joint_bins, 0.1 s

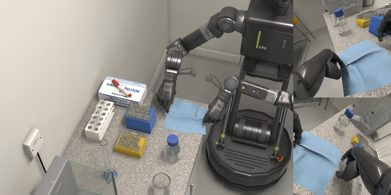R joints 4 45 16 122 45 -89 13, 404 -402 49, 0 0 -100, 100 -3 0, 25, tips 15 19 124, 15 75 125, 6 44 74, -10 40 66, -21 39 60. L joints 67 -6 -88 90 26 -79 103, 405 -227 15, -2 -37 -93, -100 3 0, 0, tips 15 -40 123, 17 -54 124, 7 -45 62, -10 -43 56, -22 -42 51. Torso joints 300. Camera 1657 -26 1650, -61 -24 -76, -32 95 -4

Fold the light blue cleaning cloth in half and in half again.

125 126 127 126 125 132 126 66 128 128 128 128 128 128 128 128 128 128 128 128 128 128 128 128 128 128 128 128 128 128 0 128 128 128 128 128 128 128 128 128 128 128 128 128 128 128 128
